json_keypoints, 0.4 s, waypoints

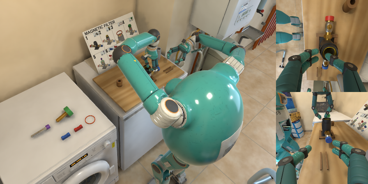R 405 -282 118, 1 94 -34, 100 -1 0, 54, tips 0 -36 146, 12 35 147, -12 35 147. L 417 -73 154, 0 0 -100, 100 0 0, 16, tips 0 17 145, 12 -16 147, -12 -16 147. Base. Camera -291 711 1116, 47 -46 -75, -66 -75 4
{"right": {"points": [403.0, -394.8, 159.5, 367.6, -281.6, 118.1, 441.9, -282.7, 118.3], "thumb": [0.0, -36.3, 145.7], "index": [11.5, 35.5, 146.7], "middle": [-11.5, 35.0, 146.7]}, "left": {"points": [416.3, -73.5, 274.1, 434.7, -73.4, 154.1, 398.6, -73.5, 154.0], "thumb": [0.0, 17.0, 145.3], "index": [11.5, -16.2, 147.0], "middle": [-11.5, -16.2, 147.0]}, "base": [0.0, 0.0, 0.000]}

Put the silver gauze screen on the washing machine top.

{"right": {"points": [403.2, -394.7, 159.6, 367.4, -281.5, 118.2, 442.3, -282.5, 118.4], "thumb": [0.0, -36.6, 145.7], "index": [11.5, 35.7, 146.7], "middle": [-11.5, 35.8, 146.6]}, "left": {"points": [416.5, -73.6, 248.6, 435.0, -73.4, 128.7, 398.9, -73.6, 128.6], "thumb": [0.0, 16.7, 145.7], "index": [11.5, -16.1, 147.1], "middle": [-11.5, -16.1, 147.1]}, "base": [-0.1, -0.1, 0.000]}
